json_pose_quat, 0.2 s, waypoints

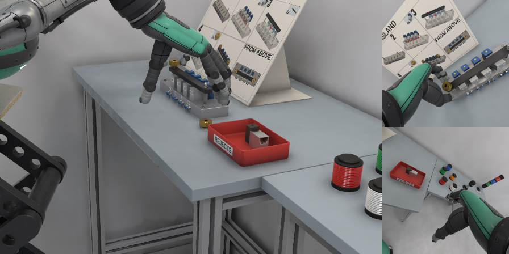R 410 -170 187, 0 0 -100, 99 17 0, 96, tips 15 -12 123, 21 106 124, 4 106 125, -13 107 122, -28 104 102. L 383 423 85, 0 -1 -100, -92 -39 0, 35, tips 15 -22 124, 23 -72 125, 7 -71 125, -10 -40 66, -21 -39 60. Camera 410 -1021 466, 1 93 -36, 100 -1 2
{"right": {"position": [0.410, -0.170, 0.187], "rotation": [0.000, 0.644, 0.765, 0.002], "gripper": 0.096, "thumb": [0.015, -0.012, 0.123], "index": [0.021, 0.106, 0.124], "middle": [0.004, 0.106, 0.125], "ring": [-0.013, 0.107, 0.122], "little": [-0.028, 0.104, 0.102]}, "left": {"position": [0.383, 0.423, 0.085], "rotation": [0.002, 0.835, -0.551, 0.002], "gripper": 0.035, "thumb": [0.015, -0.022, 0.124], "index": [0.023, -0.072, 0.125], "middle": [0.007, -0.071, 0.125], "ring": [-0.010, -0.040, 0.066], "little": [-0.021, -0.039, 0.060]}}

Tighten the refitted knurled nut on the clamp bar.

{"right": {"rotation": [-0.002, 0.649, 0.761, -0.001]}, "left": {"position": [0.385, 0.423, 0.084], "rotation": [0.000, 0.929, -0.369, -0.001], "thumb": [0.016, -0.022, 0.124], "index": [0.024, -0.072, 0.125]}}
